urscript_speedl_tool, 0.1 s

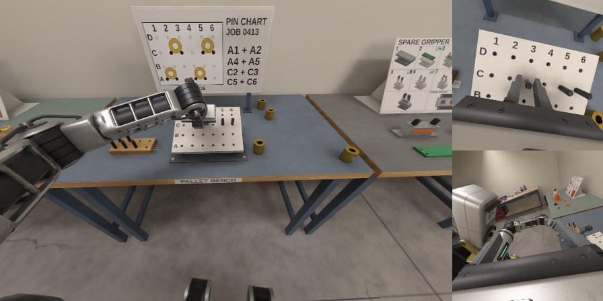R 141 -85 244, -97 16 -21, -18 15 97, 110. L -90 319 486, -2 74 67, 100 1 1, 25. Base. Head 6 44. Camera 434, 0 70 72, 100 0 0

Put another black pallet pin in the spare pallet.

speedl(in_tool([0.000, 0.000, 0.000, 0.00, 0.00, 0.00]), a=5) # right
rq_move(0) # right
speedl(in_tool([0.017, -0.001, -0.049, 0.00, 0.00, 0.00]), a=5) # left
rq_move(198) # left
set_base([0.000, 0.000, 0.00])
set_head([0.00, 0.00])
